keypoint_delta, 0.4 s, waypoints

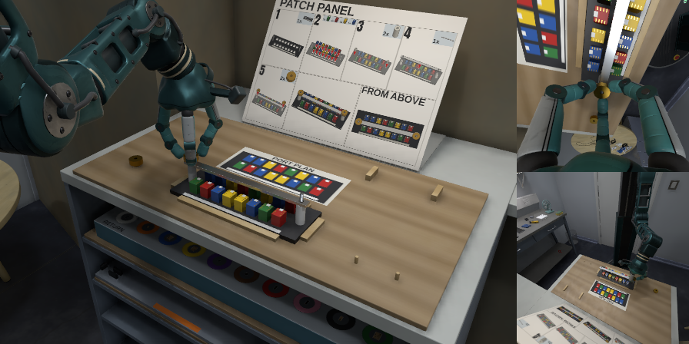R -118 387 722, -1 100 0, -79 -1 -61, 25, tips 0 -21 152, 17 10 152, -19 11 152. Base. Camera 464, 0 51 86, 100 0 0

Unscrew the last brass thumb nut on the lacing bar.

R499499501522500459481500542t500493500i507504500m495503500 B500500500
